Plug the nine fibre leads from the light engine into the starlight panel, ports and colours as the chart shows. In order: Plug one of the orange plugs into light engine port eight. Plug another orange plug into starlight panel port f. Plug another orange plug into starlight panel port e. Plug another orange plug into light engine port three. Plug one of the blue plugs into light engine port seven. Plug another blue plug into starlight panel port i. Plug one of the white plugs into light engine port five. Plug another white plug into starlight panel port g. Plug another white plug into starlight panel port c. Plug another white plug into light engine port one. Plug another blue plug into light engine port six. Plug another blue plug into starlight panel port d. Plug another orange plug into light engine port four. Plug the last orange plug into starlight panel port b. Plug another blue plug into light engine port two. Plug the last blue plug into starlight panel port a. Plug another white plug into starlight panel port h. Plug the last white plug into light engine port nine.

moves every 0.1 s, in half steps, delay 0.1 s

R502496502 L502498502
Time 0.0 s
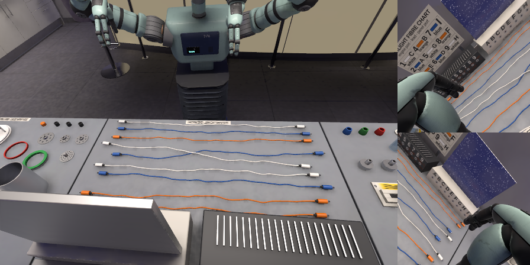C548 R424563418500600500498500400081t513490603i518589604m503589605e377556485 L522572410500600501502499600081t513510603i518411604m503410605e590552454

E498510
E494536
E488568
E483594
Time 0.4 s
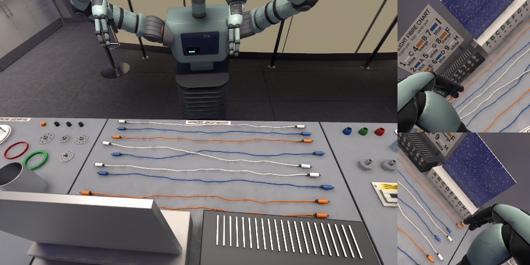C548 R424562418500600500498500400081t513490603i518589604m503589605e377556485 L522572410500600501502499600081t513510603i518411604m503410605e590553454

E482603
E484591
E489561
hold
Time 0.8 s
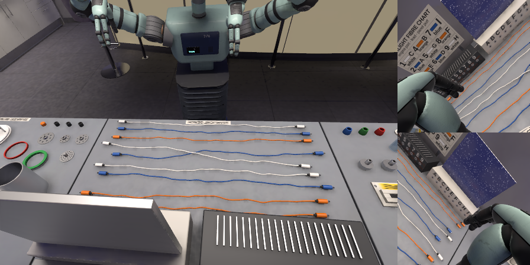C548 R424562418500600500498500400081t513490603i518589604m503589605e377556485 L522572410500600501502499600081t513510603i518411604m503410605e590553454

hold
hold
hold
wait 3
E500511
